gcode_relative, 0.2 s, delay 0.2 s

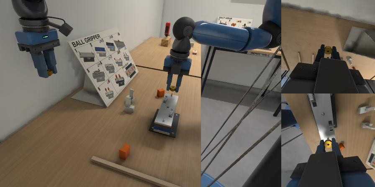R 318 -117 120, 0 0 -100, 100 -1 0, 25. L 696 109 208, 0 0 -100, -2 -100 0, 25. Base. Camera 292 459 426, 23 -82 -52, -95 -30 6

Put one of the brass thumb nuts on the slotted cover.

T1 G91 G1 X-0.4 Y-1.1 Z-3.2 A0.0 B0.0 C0.0 S19.6
T2 G91 G1 X0.0 Y0.0 Z0.0 A0.0 B0.0 C0.0 S19.2
